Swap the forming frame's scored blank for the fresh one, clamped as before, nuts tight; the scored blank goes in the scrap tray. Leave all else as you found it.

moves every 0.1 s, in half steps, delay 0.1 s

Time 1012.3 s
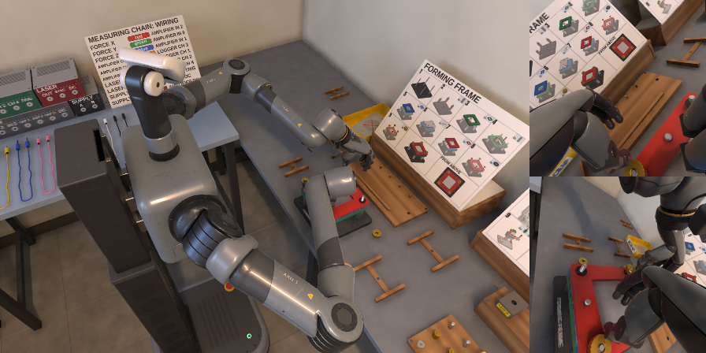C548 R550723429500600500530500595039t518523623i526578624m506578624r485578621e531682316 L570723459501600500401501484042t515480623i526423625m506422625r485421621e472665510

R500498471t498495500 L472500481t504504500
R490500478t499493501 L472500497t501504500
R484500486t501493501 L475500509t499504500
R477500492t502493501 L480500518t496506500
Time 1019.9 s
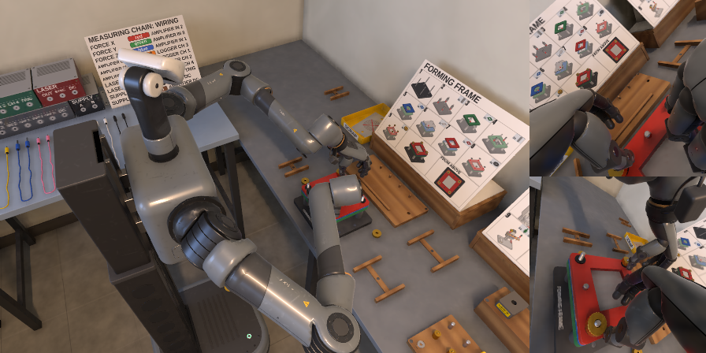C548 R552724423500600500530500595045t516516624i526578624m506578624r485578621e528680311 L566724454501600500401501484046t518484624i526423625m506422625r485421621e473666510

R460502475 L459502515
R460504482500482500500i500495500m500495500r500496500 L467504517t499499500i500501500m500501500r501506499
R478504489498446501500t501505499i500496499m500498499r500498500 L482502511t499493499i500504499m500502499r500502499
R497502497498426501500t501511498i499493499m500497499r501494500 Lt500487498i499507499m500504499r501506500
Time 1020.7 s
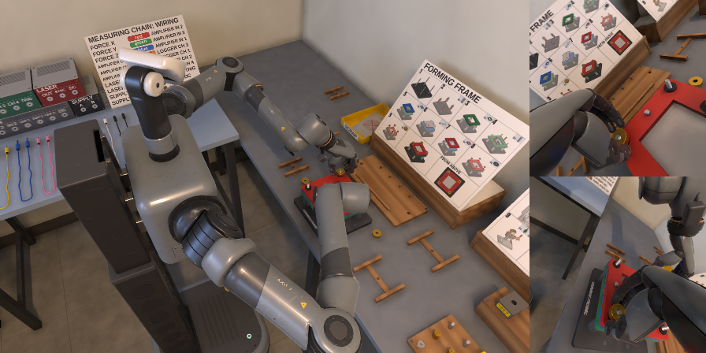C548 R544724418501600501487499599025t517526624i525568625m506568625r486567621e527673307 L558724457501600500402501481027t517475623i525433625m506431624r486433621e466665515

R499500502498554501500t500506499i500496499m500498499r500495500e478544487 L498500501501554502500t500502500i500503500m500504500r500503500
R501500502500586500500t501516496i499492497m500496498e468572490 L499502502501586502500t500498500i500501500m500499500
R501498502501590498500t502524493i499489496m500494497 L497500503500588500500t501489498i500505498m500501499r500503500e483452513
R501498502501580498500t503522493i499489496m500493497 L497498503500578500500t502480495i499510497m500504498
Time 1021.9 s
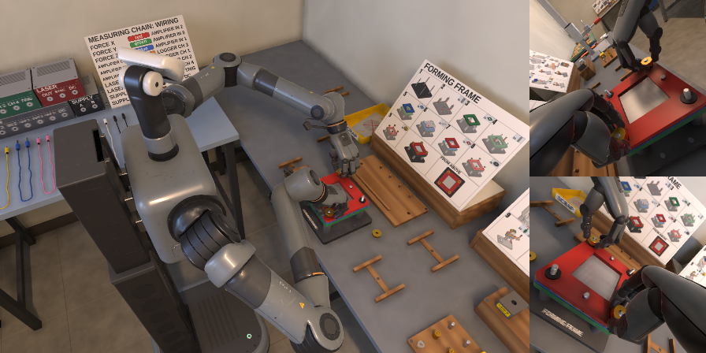C548 R544724419500600501590499543017t515530623i525560624m506567625r486559621e524698318 L557724458501600499451501587018t519470623i525435625m506434624r486441621e467662515

Rt504512497i500497499 Lt498483494
Rt504511497m500492497
R502500499500500500500t504509498i500498499m500494498 L501500502500500500500t497484495i499515496m500506498
Ri500497499
R501500498
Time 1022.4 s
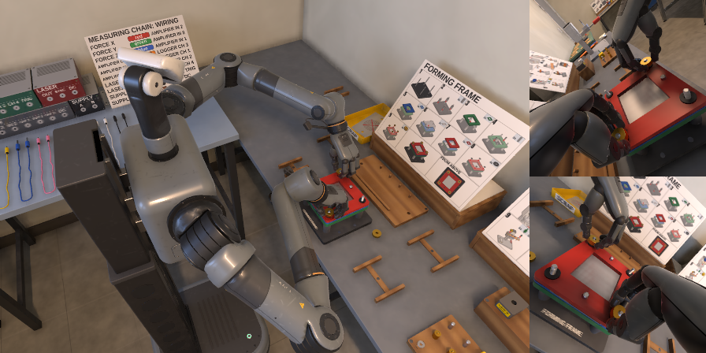C548 R544724419500600501590499543018t516529623i525561624m506567625r486558621e524698319 L557724457500600499451501587018t519470623i525435625m506435624r486441621e467662514

hold
R500500500500500500500
L502500501
hold
hold
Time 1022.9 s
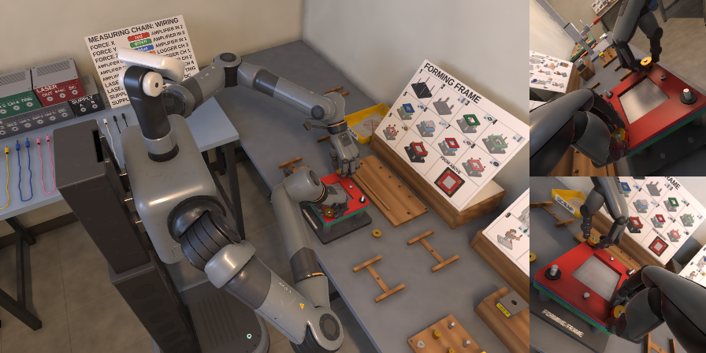C548 R544724419500600502590499543018t518530623i525561624m506567625r486558621e524698319 L557724457500600499451501587019t518471623i525436625m506435624r486441621e467662515

R500500500
hold
Rt500509498m500493498r500499500
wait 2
R503500495498496501500t500504499i500499500m500496499 L501500502500496500500t498490498i499508498m500503499
R506498492498488501500t500501500i500499500m500499500 L501500502500486500500t500499500i500501500m500501500
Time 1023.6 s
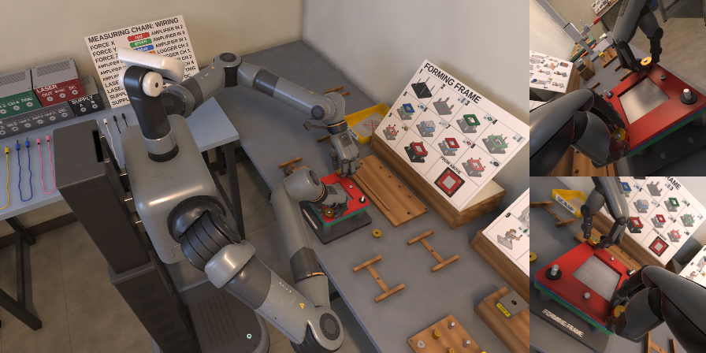C548 R544724420500600501590499544017t519531623i525560624m506567626r486558621e524698319 L557724457500600499451501587019t518471623i525436625m506435624r486441621e467662514

R504500493498462501500t500499500i500501500m500501500r500502500 L502500501502462499500t500501500i500499500m500499500r500499500
R502500493498436501500t499499500i500501500m500502500r500503500 L502500501502436499500t500502500i500499500m500499500r500498500
R502500493500424500500t499498500i500502500m500503500r500503500 L501500498500424500500i500499499m500499499r500497500e475502513
R501500496500422500500t499498500i500502500m500503500r500503500e496440455 L499502496500422500500t500503500i500498500m500497500r500497500e478542512
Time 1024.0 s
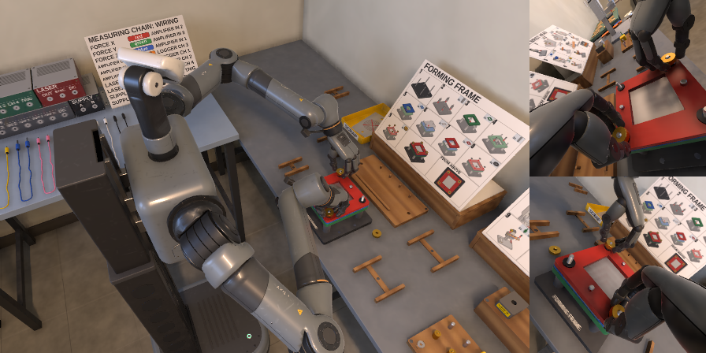C548 R544724419500600499570500572021t519528624i525563625m506569626r486560621e523693312 L557724458500600500424500565023t518473623i525433626m506433625r486439621e463659517

R501500498501418502500t499493499i501508499m500506499r499510500 L499502496499420498500t500506500i501492499m500494500r499490500e484578500
R501500498502410501500t498493499i501509499m500503499r499510500 L501500498499412496500t499506500r499490500
R501500496502404501500t498502500i500502500m500497499r500503500 L503500497499404498500t499498500i500502499m500502500r500498500
R501498498502426501500m500494500r500495500 L503498497499424498500t499494500m500505500r500505500
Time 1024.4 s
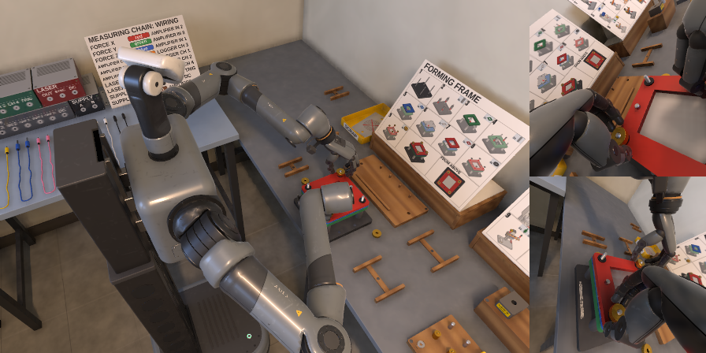C548 R544725418501600499513501599034t518522623i526572624m506573625r485569621e523680306 L557724457500600500400500507035t518478623i526427625m506428625r485430621e461671517

R502496499502460501500i499491501 L501500498499460498500i499509500m500505500r500505500
R498498501501488502500t500505500i500496500m500495500 L500502500502490499500t500495500i500504500m500505500r500504500
R499498502500506500500t500502500i500498500m500497500r500498500 L498500501502506501500t500501500i500504500m500504500
R498500501500534500500t501506499i500497499m500498499r500498500 L498500501501534502500t500496499i500500499m500501500r500503500
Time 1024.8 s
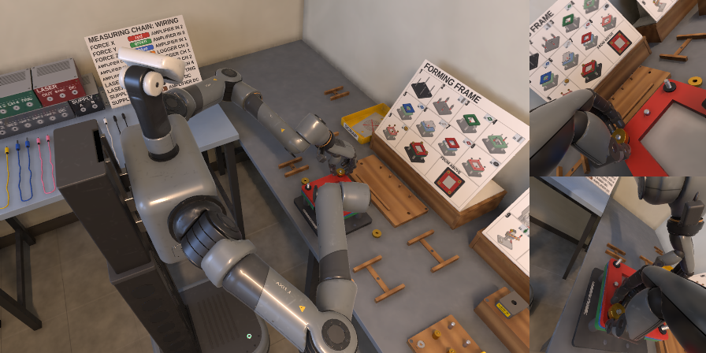C548 R544724418500600500487500599022t517528624i525566625m506567625r486563621e526677307 L558724457501600500402501481023t517474624i525435624m506434625r486436621e464675514

R500500500500566500500t502516495i499492497m500496498 L498502501501568502500t501487496i500505498m500502498
R499500502500584500500t503523492i499488496m500494497 L496500501500586500500t501480495i499508498m500504498
R499498504499590498500t504521493e488552507 L499498502498590501500t501480494i499509498m500505498
R503498505499590498500t506520493i499490497 L501498504499590502500t499481493i499512496m500507497
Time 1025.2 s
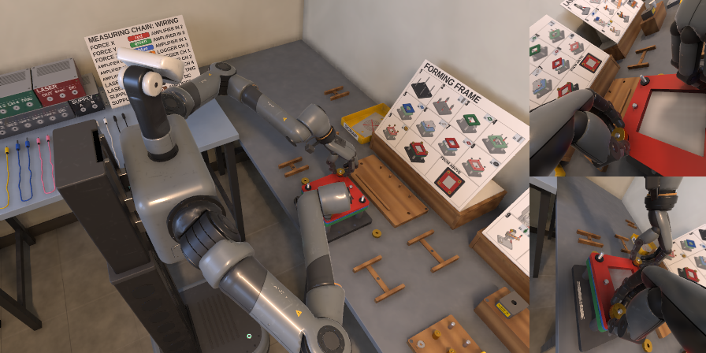C548 R544724418500600499536501593018t514531623i525564624m506568625r486562621e523680305 L557724457500600500405500531019t519469623i525435624m506433625r486438621e460671517

R509498504501590498500t505520493m500491497 L501500504500588500500m500508497
R511498501501568498500 L501498502500566500500t498483494
R506498500499532498500t507521493 L500498500498530501500t497482494
hold
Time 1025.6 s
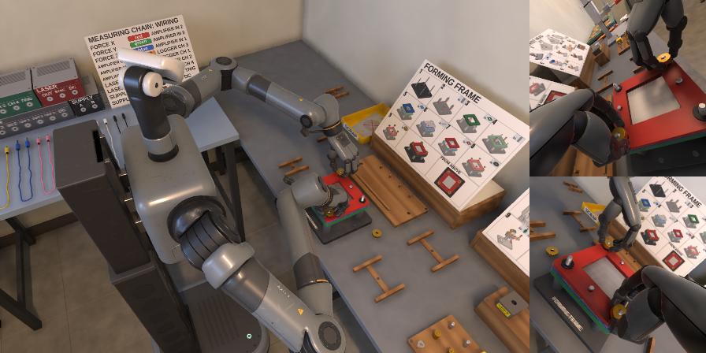C548 R544724419500600501579500562017t515531623i525561623m506568625r486562621e523692312 L557724457500600500434500575018t520469622i525435624m506434624r486438621e463666517

L502498501500502500500
Rt503518494i500495498
Rt503517494 Lt496484494
Rt501508498i500498500m500496499 Lt498492498i500506499m500504499
R507496496t500499500i500500501m500501500 L502496501t501500500i500499500m500499500
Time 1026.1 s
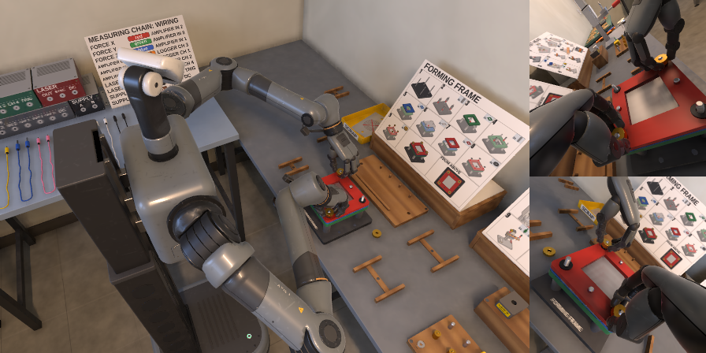C548 R544724419500600500579500561016t517532623i525561623m506568625r486562621e523693313 L557724457500600499434501575018t520468623i525435624m506434624r486438621e463666516

R508480498500496500500i500501500r500501500 L502482501500494500500t500501500r500499500
R510458497498486501500t500501500i500499499m500499500r500499500 L502460499500482500500t499499500i500501500m500501500r500499500
R532454496498478501500t500502499i500499499m500501500r500501500 L483454507500468500500t499499500i500501500m500501500
R566468493500472500500t500499500i500501500r500503500 L453466519500454500500t499502500i500499500m500499500r500495500
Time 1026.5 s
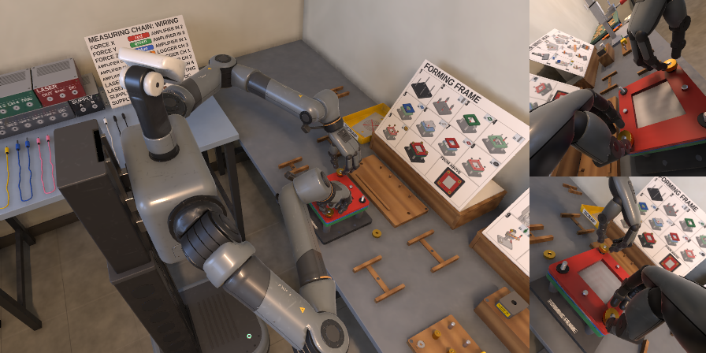C548 R546719418500600500575500566018t517530623i525562623m506568625r486562621e524690313 L557719458500600499428501569019t520469623i525434624m506433625r486437621e462664517

R592484490500470500500t500492501i501509501m500506500r499511500 L430482531500444500500t498509500i501492500m500493500r499490500
R603492491500470500500t500490501i501511501m500507500r499508500 L417492537500442500500t497511501i501491501m500491500r499489500
R607498490500472500500m500505500r499507500 L416504535500442500500t498507501i501495501m500496500r500495500
R607502488502472499500i500505501m500504500r500505500 L423516531498442501500t498508500i501493500m500494500r499493500
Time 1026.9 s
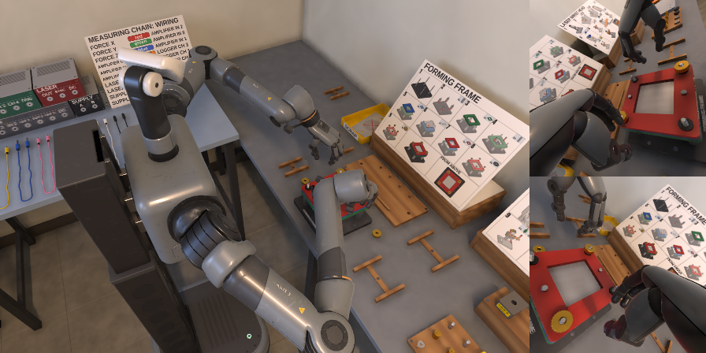C548 R566715416500600500559500581034t517523624i526571624m506575625r485571621e526683310 L541715465501600500406501534035t518478623i526426625m506426625r485427621e446660523

R592524490502472499500t499496500i500504500m500503500r500505500 L440540524498448501500t499508500i501494500m500494500r499493500
R569558494502472499500t500493500i501507500m500506500r499507500 L465568516500458500500m500495500e480530501
R540582495500474500500m500503500 L486584508501468502500e503548497
R518590497499480498500t500496500 L496584501501474502500e514560492
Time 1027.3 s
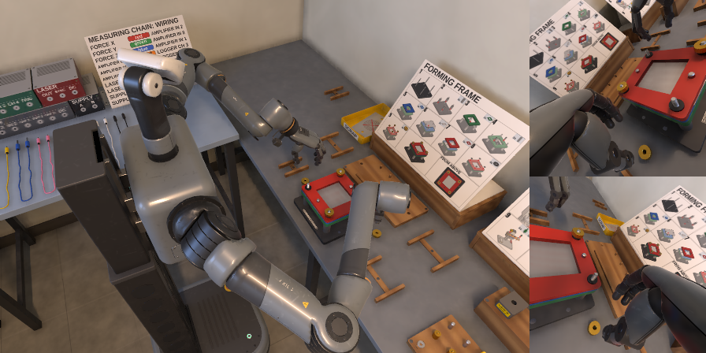C548 R583724415500600500540500591046t517516624i526578625m506580625r485578621e529682314 L530726470501600500400501498049t517486624i527420625m506420625r484420621e434663525

R502576499499486498500 L498568499500480500500e511548493
R496556499500490500500 L498548499500486500500
R498530499500494500500 L498526501500492500500
L500510500
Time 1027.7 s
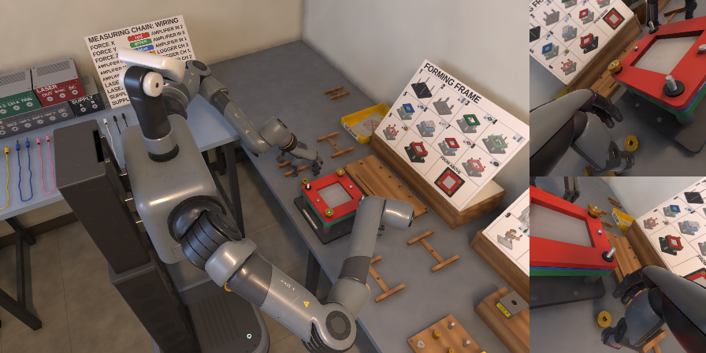C548 R584738414500600500531500595050t517514624i527580625m506581625r484580621e529688316 L530739469500600500401500484050t517486624i527420625m506420625r484420621e437673524

R500502500
hold
Rt500502500m500499500r500499500 Lt500498500i500501500m500501500r500501500
R498508501i500499500r500497500 L500508500t500496500r500504500
R499522502t500506500i500497500m500498500r500495500 L500522500t500493499i500503499m500502499r500505500
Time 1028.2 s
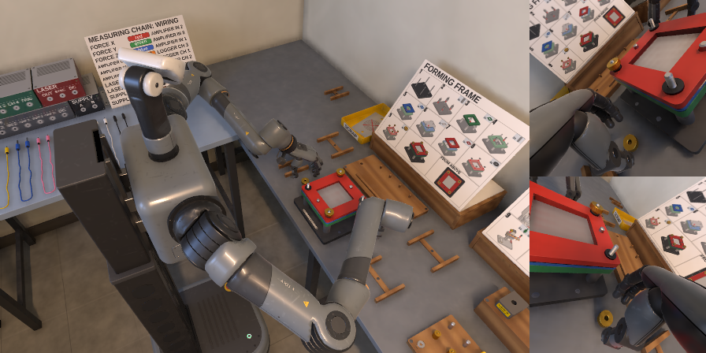C548 R584739414500600500530500595049t517514624i527580625m506580625r484580621e528688317 L530739469500600500401500484049t517486624i527420625m506420625r484420621e437674524

R499530502t500503500m500497500r500497500 L500532500t500497500i500503500m500503500r500502500
R498532501501502498500i500499500m500499500r500498500 L500534500i500502500m500501500r500502500
R498530501t500506499i500496500m500497499 L500530500502500499500t500495500i500504500m500502500
R498526501500500500500t500501500i500499500m500499500r500497500 L498524499t500499500i500501500m500501500r500503500
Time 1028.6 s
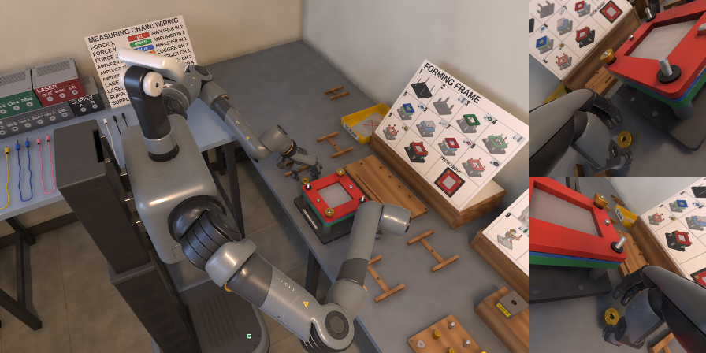C548 R584745415500600500531500595043t517518624i526577625m506578625r485576621e527691317 L530745470500600500401500484042t517481623i526423625m506423624r485424621e437678523

R500516500500496500500t500505500i500497500m500498500r500496500 L498516501500498500500t500496500i500503500m500502500r500505500
R500506500500492500500t500501500i500498500m500498500 L500506500500494500500t500499500i500503500m500502500r500502500
Rt500506500i499492500m500492500r500494500 Lt500493500i499508500m500507500r500505500
R500500500500504500500t500504500i499489500m500488500r500494500 L500500500500504500500t500496500i499510500m500512500r500505500
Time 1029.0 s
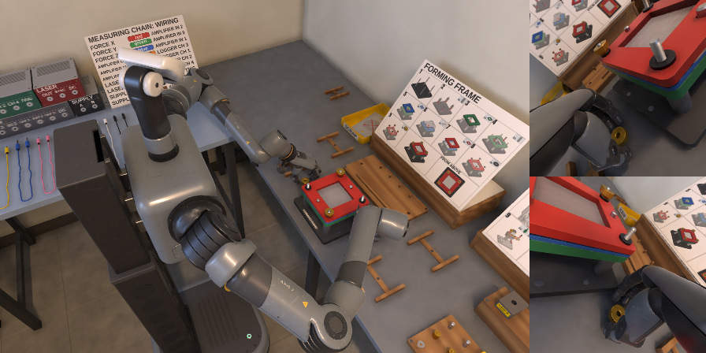C548 R584749415501600500528500596036t517522624i526574625m506576625r485572621e527692318 L530749470500600500402500482036t517478623i526427625m506425624r485428621e437680522

R500500500500508500500i500495500m500490500r501494500 L500500500500506500500t500496500i499505500r500505500
Rt500503500i500495500r500495500 Lt500497500i500504500m500505500r500505500
Rt500501500i500499500m500500499r500495500 Lt500499500m500500499r501506500
Rt500506499i500496499m500499499r500495500 Lt500495499i500504499m500501499r501506500
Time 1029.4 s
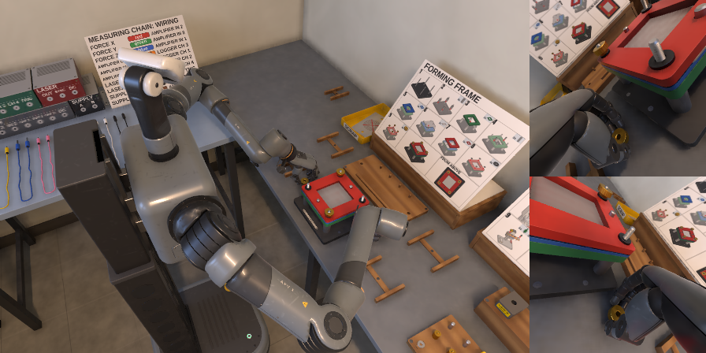C548 R584749415500600500531500595023t517526624i525566625m506565625r486565621e527692318 L530749469500600500401500484023t517474624i525435625m506435625r486434621e437680522

Rt501511497i500495498m500497499 Lt501490497i500506498m500503499
R500484500t501512497i500494498m500496499 L500482500t500494499i500503499m500502500
R500460500t500508498i500496499m500495499 L500456500t501494498i500504499r500501500
R500430500r500499500e510468489 L500426500t501493498m500503499
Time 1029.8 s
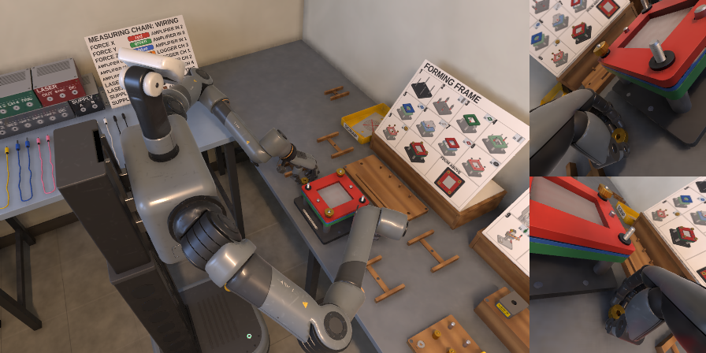C548 R584748415500600500531500595020t517528623i525563624m506566625r486560621e527692318 L530748469500600500401500484021t517472623i525436625m506434625r486440621e437679522

R499408498e513458488 L499400498
R500398500i500495499e514456492 L498390494t501492499i499506499m500505499r500502500
R497398505 L498392486
R484412525i500496499 L502414460t501490498i499507498e527464501
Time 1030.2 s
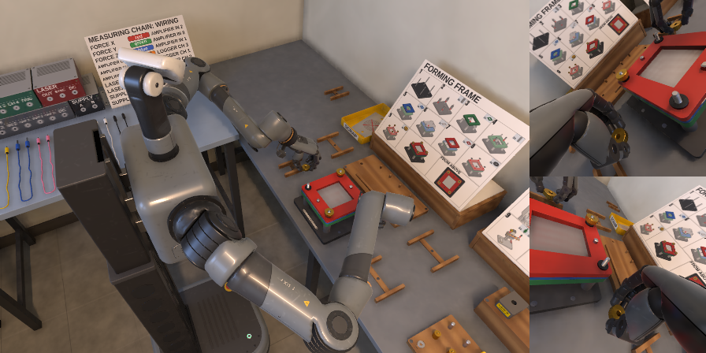C548 R584729415501600500531500595020t517528623i525563624m506566625r486559621e529684315 L530728469501600500401501484020t517472623i525436625m506434625r486441621e436669525

R464436551t501507498 L503446425499500502500t501488497m500504498e561494490
R454464566 L503474404e582518480
R453488571t501508498 L503492402t502488497e584528473
R463508554 L501508425500502500500m500505498
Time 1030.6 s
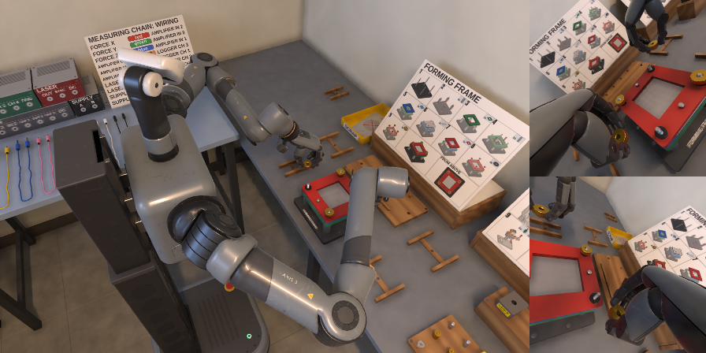C548 R577715424501600500531500595020t517528623i525563624m506566625r486559621e533681320 L530715455500600500401500484020t516472623i525437625m506435625r486442621e448666523

R479520530500498500500 L501522456
R490520511 L499522482
Lt501492498i500505499m500504499
R498502501
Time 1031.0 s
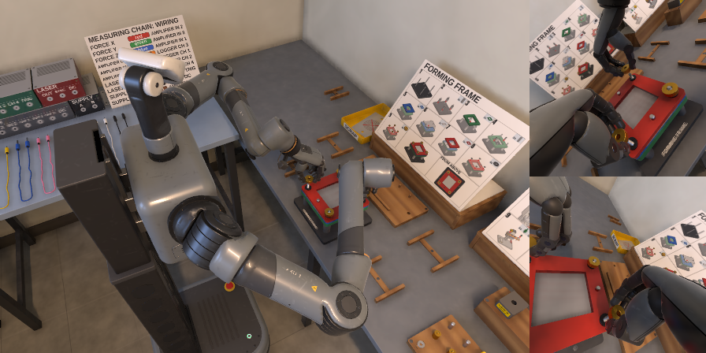C548 R572718432500600500530500595020t517528623i525563624m506566625r486559621e535683325 L530718444499600500401500485020t517472623i525437625m506435624r486442621e457672518

hold
hold
L499500498
R498500501 L501500496
R498504501 L501504496
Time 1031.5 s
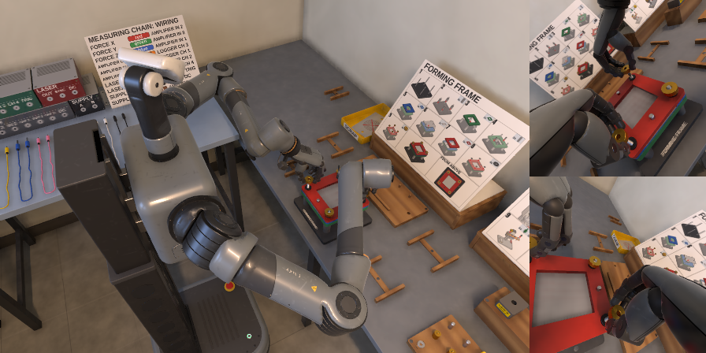C548 R572718432500600500530500595020t517528623i525563624m506566625r486559621e535684325 L530718444500600500401500485020t517472623i525437625m506435625r486442621e457672518

R498508501 L499508498499498498500
R500510500500502500500 L500510500
R500510500 L500508500500500500500
R500510500 L500510500
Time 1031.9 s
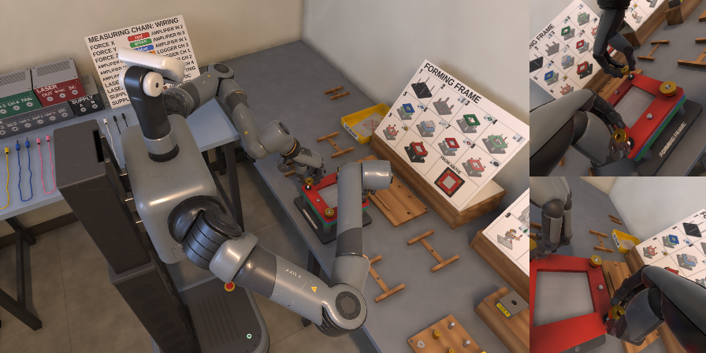C548 R572720432500600500531500595020t517528623i525563624m506566625r486559621e534684325 L530720443500600500401500484020t517473623i525437625m506435625r486442621e457673518

R500510500 L500512500
R500508500 L500510500m500503499
R500508500 L500508500
R500506500 L500508500t502491498
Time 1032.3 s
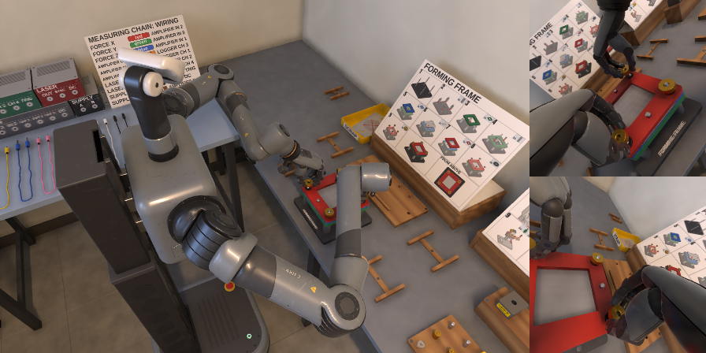C548 R572722432500600500531500595020t517528623i525563624m506566625r486559621e534685325 L530722443500600500401500484020t517473623i525437625m506435625r486442621e457674518

R500506500 L500506500
hold
hold
R510500516t501506499i500498500m500497499 L518498506t501492498i500503499m500502499
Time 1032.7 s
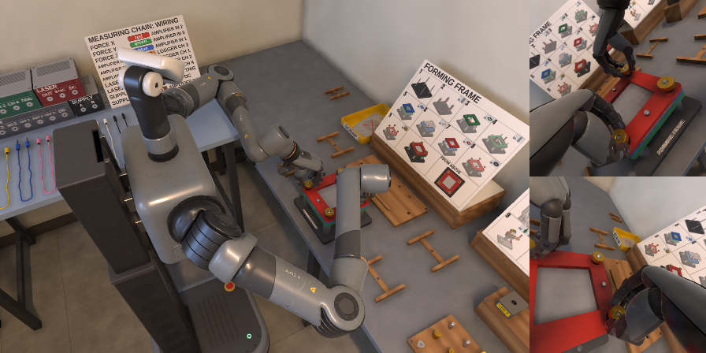C548 R572723432500600500531500595020t517527623i525562624m506565625r486559621e534686325 L530723443500600500401500484020t517473623i525438625m506435625r486442621e457675518

R517498531t500502500i500499500m500499500 L533496514t500498500i500501500m500501500
R507498535t500502499i500502500m500502500r500501500 L533496522t500498500i500498501m500498501r500499500
R496500530t500506499i500503500m500504501r500502500 L525500531t500494499i500496501m500497501r500498500
R493502529t500509498i500504500m500504500r500503500 L523500533t500491499i500496500m500496500r500497500
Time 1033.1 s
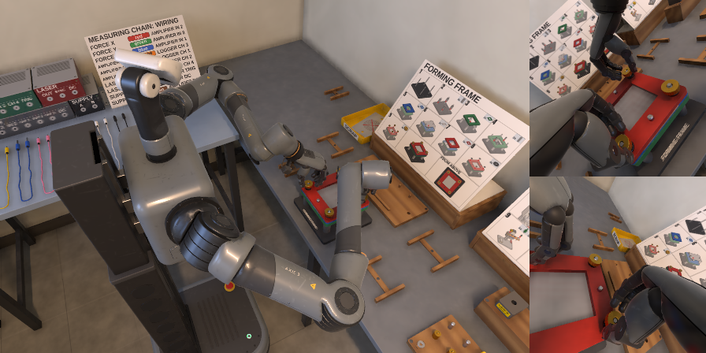C548 R573722435500600500531500595031t517515624i525561624m506564624r486559621e535686329 L533722444500600500401500485031t517485625i525439625m506436625r486442621e458674517

R500500529t500510499i500504500m500504500r500503500 L526500526t500488499i500496500m500496500r500497500
R512500530t499507499i501508501m500507500r499508500 L532500510t502490499i501492500m500494500r499492500e512492497
R523502525t498500499i501512501m500510500r498517500 L534500495t503497499i501487500m500489500r499484500
R528502513t497497499r499514500 L528500482t504500499m500491500
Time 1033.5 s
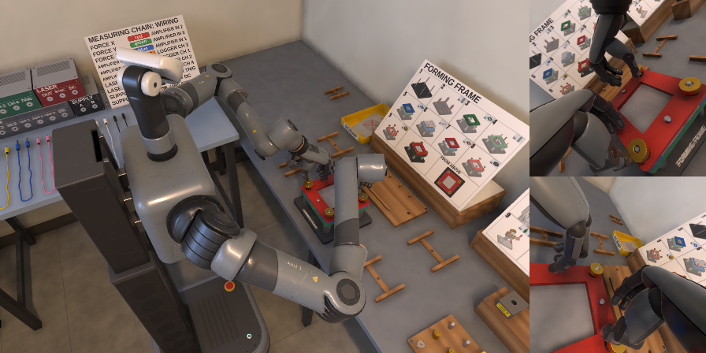C548 R571722442500600500531500595034t519518624i525567624m506570625r486564621e536687333 L537723450500600500401500484036t514484624i525433625m506431625r486437621e457673518

R531500500t496495500i501506500 L520500474t504502499r499490500
R529498486t496495500 L508500467
R525500477t495494500 L495498466t505505501
R516502469t495491500 L484500471t504507501
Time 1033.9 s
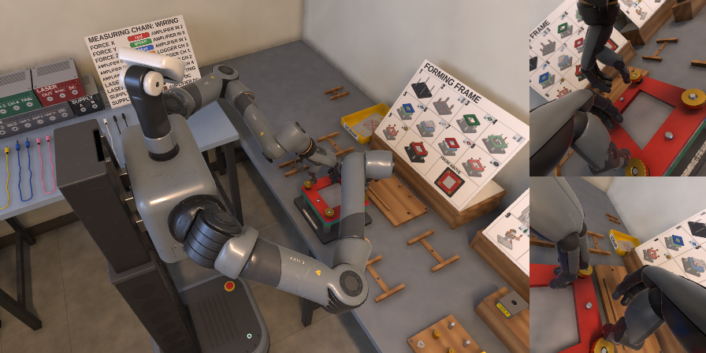C548 R577722444500600500531500595041t519520623i526577625m506578625r485578621e538686337 L542723446500600500401500484041t515480622i526422625m506422625r485422621e462674515

R505502465t496489501 L473502478t503509501
R490502472t499488501 L470502489t501510501
R481498482t501492501 L472500503t498511501
R476498494t502498500 L476500519t497509501
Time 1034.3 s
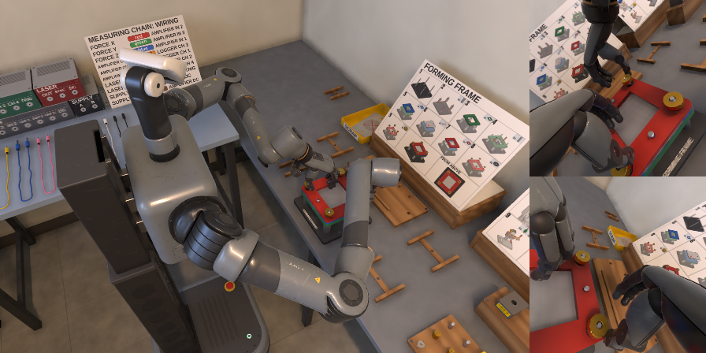C548 R579723437500600500531500595049t513512623i526578625m506578625r485578621e536686332 L538723441500600500401500484045t522483623i526422625m506422625r485422621e463675515

R476500502t503505500 L484502527t496505500
R478500510t503507500 L495502528t495501500
R479500516t503508500 L503500528t495498500
R483500523t504510500 L511498524t497495500
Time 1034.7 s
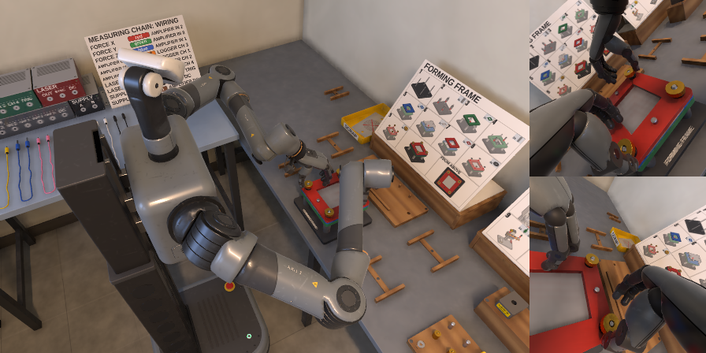C548 R574723436500600500531500595053t514509623i526578625m506578625r485578621e535686330 L535723445500600500401500484056t518494624i526422625m506422625r485422621e458674517

R493500527t504512500 L518500520t498492500
R506500529t503513500 L525500508t499491500e512492497
R519500524t500514499 L530500496t501490500
R529500515 L529500484t502490500
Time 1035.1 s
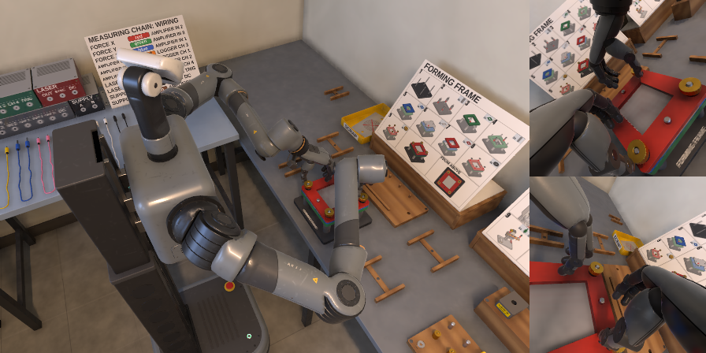C548 R571723441500600500531500595048t520513624i526578625m506578625r485578621e536687334 L537723449500600500401500484054t514492624i526422625m506422625r485422621e457673518

R532500504t497505499 L520500476t505490500
R527500491t498501500 L508500467t506493500
R520498480t498495501 L495500464t507498500
R511498472t499493501 L484500471t505503500
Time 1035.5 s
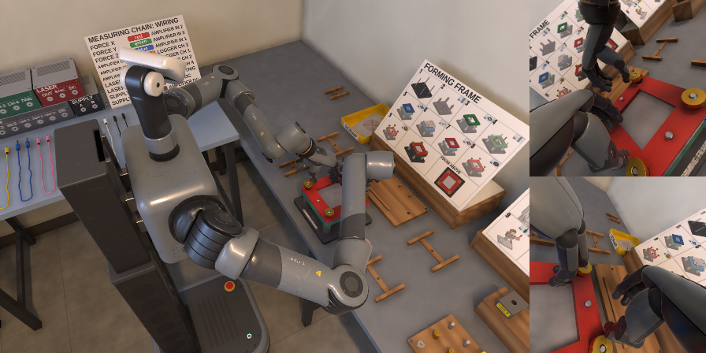C548 R577723443500600500531500595038t518523623i526578625m506578625r485578621e538686337 L542723446500600500401500484041t514479623i526422625m506422625r485422621e462674516

R502500470t499491501e495492474 L474500480t504506500
R491502475t500488501e495492474 L473500491t501508501
R480502480t501487501 L473500501t499512501
R473502491t502489500 L475502515t497512501
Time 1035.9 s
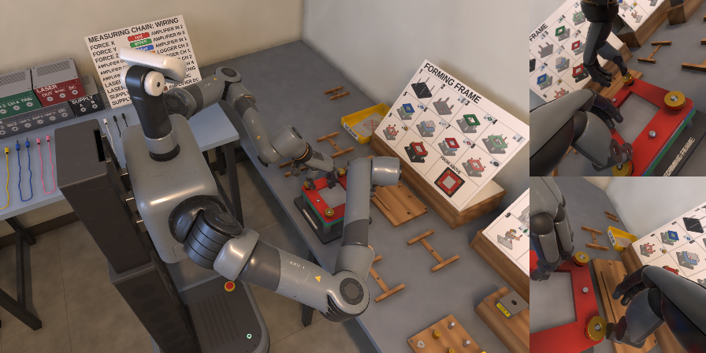C548 R579723438500600500531500595041t515520623i526578625m506578625r485578621e537685332 L539723442500600500401500484038t522477622i526422625m506422625r485422621e463675515

R469500502 L480502526t495512501
R470498512t503498500 L490502532t493510500
R476498519t502501500 L501502535t492505500
R485500523t502504500 L510500528t492499500
